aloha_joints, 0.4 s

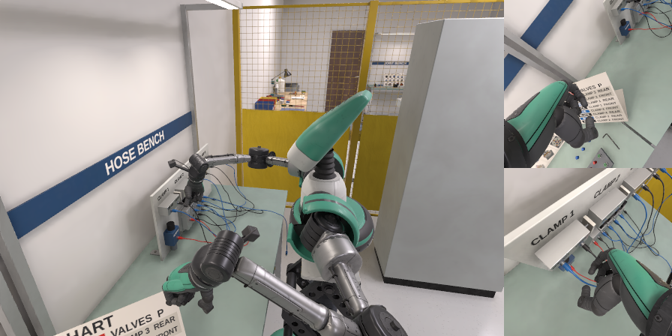R joints 88 28 -76 88 65 -101 136, 556 -71 257, 16 44 -88, 29 -88 -39, 13, tips 17 28 106, 17 67 108, 6 44 74, -10 41 66, -21 39 59. L joints 113 114 -75 111 -69 91 158, 290 480 381, 0 0 -100, -90 43 0, 10, tips 18 -29 106, 18 -65 107, 6 -43 74, -10 -40 65, -21 -39 59. Torso joints 338. Base. Camera 85 887 886, 18 -90 -40, -98 -19 -1
[1.973, 1.983, -1.307, 1.941, -1.204, 1.582, 2.757, 0.11, 0.018, -0.029, 0.106, 0.018, -0.065, 0.107, 0.006, -0.043, 0.074, -0.010, -0.040, 0.065, -0.021, -0.039, 0.059, 1.540, 0.480, -1.322, 1.539, 1.138, -1.770, 2.369, 0.13, 0.017, 0.028, 0.106, 0.017, 0.067, 0.108, 0.006, 0.044, 0.074, -0.010, 0.041, 0.066, -0.021, 0.039, 0.059, 0.338, 0.000, 0.000, 0.000]

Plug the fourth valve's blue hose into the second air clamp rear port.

[1.972, 1.983, -1.306, 1.942, -1.205, 1.582, 2.757, 0.11, 0.017, -0.028, 0.106, 0.017, -0.066, 0.107, 0.006, -0.043, 0.074, -0.010, -0.040, 0.065, -0.021, -0.039, 0.059, 1.521, 0.697, -1.212, 1.725, 1.395, -1.728, 1.948, 0.15, 0.017, 0.026, 0.106, 0.017, 0.068, 0.108, 0.006, 0.044, 0.074, -0.010, 0.041, 0.065, -0.021, 0.039, 0.059, 0.338, 0.000, 0.000, 0.000]
